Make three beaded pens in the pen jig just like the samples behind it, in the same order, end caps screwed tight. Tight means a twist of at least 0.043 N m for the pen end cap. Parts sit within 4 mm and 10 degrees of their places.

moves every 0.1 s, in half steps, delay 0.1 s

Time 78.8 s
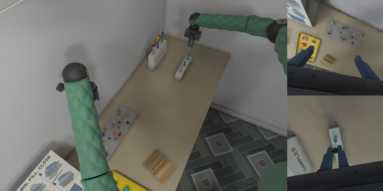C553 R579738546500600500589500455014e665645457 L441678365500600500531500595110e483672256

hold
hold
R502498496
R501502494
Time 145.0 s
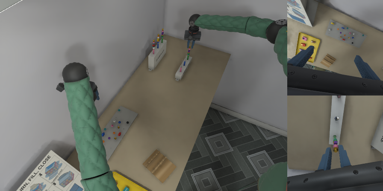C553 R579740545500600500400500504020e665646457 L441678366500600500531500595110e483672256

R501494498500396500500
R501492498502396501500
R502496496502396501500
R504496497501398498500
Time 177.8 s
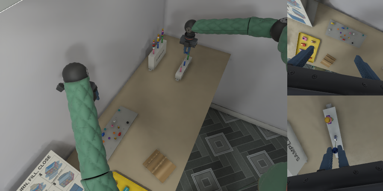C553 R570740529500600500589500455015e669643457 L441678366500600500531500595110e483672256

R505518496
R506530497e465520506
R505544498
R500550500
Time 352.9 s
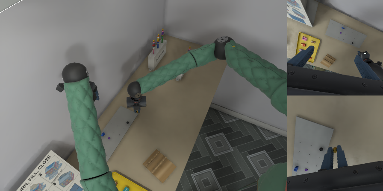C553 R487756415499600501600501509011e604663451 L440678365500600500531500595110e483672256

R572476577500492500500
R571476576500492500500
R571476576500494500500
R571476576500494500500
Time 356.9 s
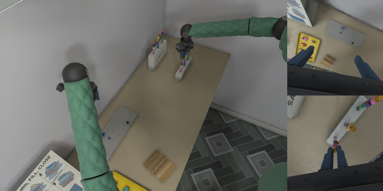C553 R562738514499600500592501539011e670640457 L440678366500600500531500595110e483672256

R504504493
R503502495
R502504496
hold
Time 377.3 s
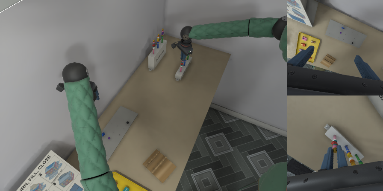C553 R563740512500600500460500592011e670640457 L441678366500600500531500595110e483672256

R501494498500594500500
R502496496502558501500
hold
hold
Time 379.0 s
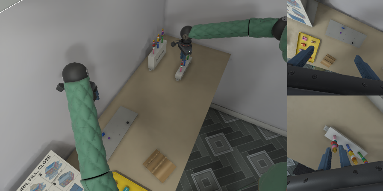C553 R562740512500600500454500589020e670640457 L441678366500600500531500595110e483672256

R501496498502398501500
R501496498500396500500
R502496496500396500500
R502496496500398500500
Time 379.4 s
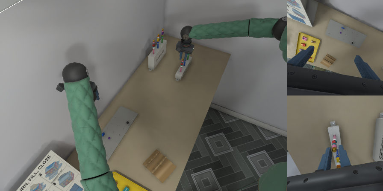C553 R562740512500600500405500530020e670641457 L441678365500600500531500595110e483672256

R504494497500398500500
R501494498500398500500
R502496496501398498500
R502498496501398498500
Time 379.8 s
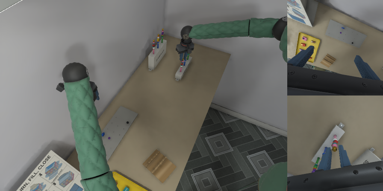C553 R562740512500600500411500454020e670641457 L441678365500600500531500595110e483672256

R502496496500396500500
R501494498500396500500e477508506
R501496498502396501500
R501494498502396501500
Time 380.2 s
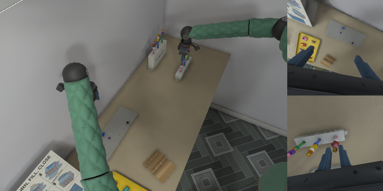C553 R562740512500600500469500405020e670641457 L441678366500600500531500595110e483672256

R505498496500398500500
R502496496500398500500
R501494498500396500500
R501494498500398500500
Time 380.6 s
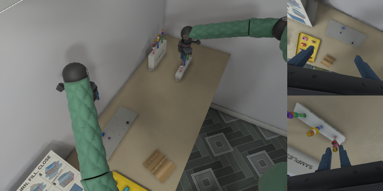C553 R563740512499600500547500412020e670640457 L441678365500600500531500595110e483672256

R502496496503400499500
R502496496503398499500
R501496498500398500500
R501496498500398500500
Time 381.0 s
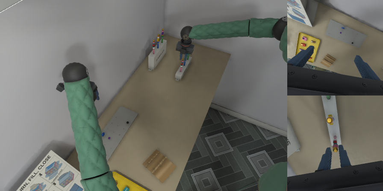C553 R563740512500600501595500470020e670641457 L441678366500600500531500595110e483672256

R502496496500404500500
R502496496500440500500
hold
hold
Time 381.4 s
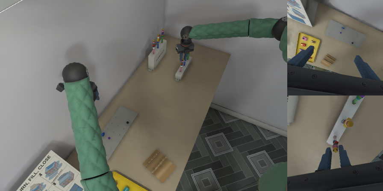C553 R563740512500600500597500525020e670641457 L441678366500600500531500595110e483672256

R502494496500500500488
hold
hold
hold
R501496498502508501500
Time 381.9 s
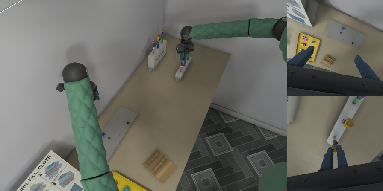C553 R563740512500600500597500525012e670641457 L441678365500600500531500595110e483672256

R501496498502544501500
R502496496500582500497
R502496496500600500497e477508506
R501496498500602500497
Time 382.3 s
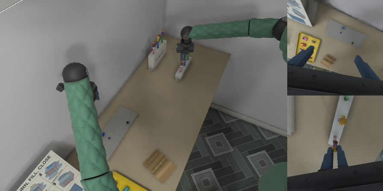C553 R563740512500600500600500493011e670641457 L441678365500600500531500595110e483672256

R501496498499602502504
R504498497500604500500
R504496497500604500500
R502496496500604500500
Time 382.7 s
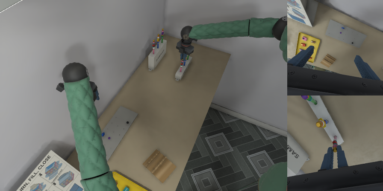C553 R563740512500600500566501425011e670640457 L440678365500600500531500595110e483672256

R501496498500602500500
R501496498500602500500
R502496496500602500500
R502496496502604501500
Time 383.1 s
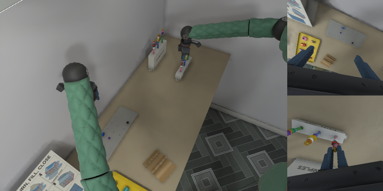C553 R563740512500600500493500400011e670641457 L441678366500600500531500595110e483672256

R501496498502604501500
R501496498500604500500
R502496496500604500500
R502496496500602500500
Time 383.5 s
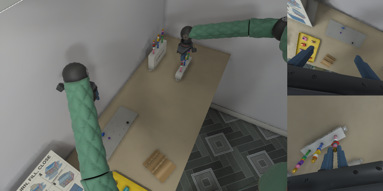C553 R562740512500600500424500435011e670641457 L441678365500600500531500595110e483672256

R501496498499602502500e479508505
R501496498500602500500
R501496498500602500500
R502496496500604500500
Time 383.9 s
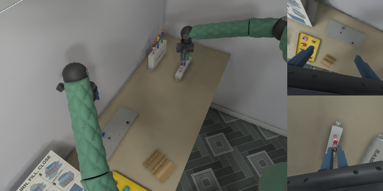C553 R562740512500600500400500507011e670641457 L441678365500600500531500595110e483672256

R504496497502602501500
R501496498502604501500
R501496498500604500500
R502496496500604500500
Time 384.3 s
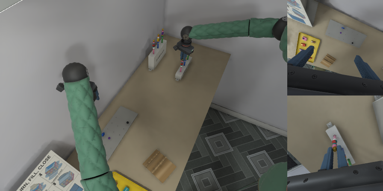C553 R563740512500600500434500575012e670641457 L441678365500600500531500595110e483672256

R502496496500602500500
R501496498500596500500
R501496498502560501500
R501496498502518501500
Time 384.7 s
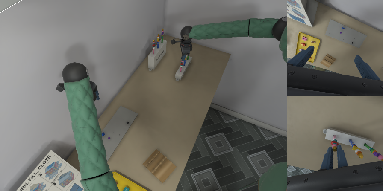C553 R563740512500600499505501600012e670641457 L441678365500600500531500595110e483672256

R501496498500478500500
R501496498500456500500
R501496498502468501500
hold
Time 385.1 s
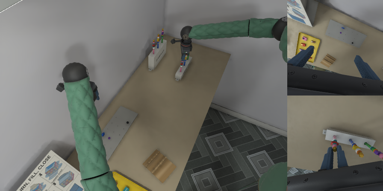C553 R563740512500600500497500600011e670641457 L441678366500600500531500595110e483672256

R502496496500498500500
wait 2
R502496496500500500514
R502496496500500500511
hold
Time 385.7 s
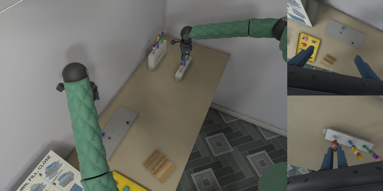C553 R563740512500600500492500600011e670641457 L441678366500600500531500595110e483672256

hold
hold
R501494498
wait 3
R504480497
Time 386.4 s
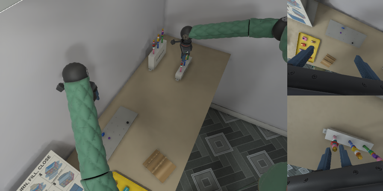C553 R563740512500600500492500600022e670641457 L441678365500600500531500595110e483672256

R507462499500500500503
R535452507
R564452516500500500509
R583466531
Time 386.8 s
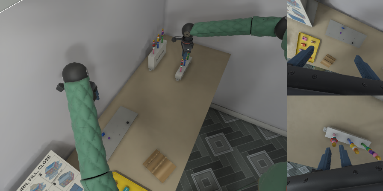C553 R566734513500600500492500600026e674638456 L440678366500600500531500595110e483672256

R588480547500500500504
R582488564
R575490576500500500504
R565492578
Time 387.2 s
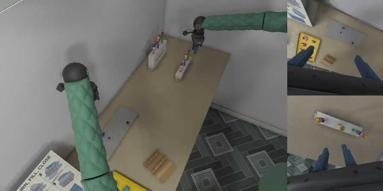C553 R584729524500600500492500600035e683632453 L441678365500600500531500595110e483672256

R566492580502500501505
R565490582
R564488579501500498504
R563488577
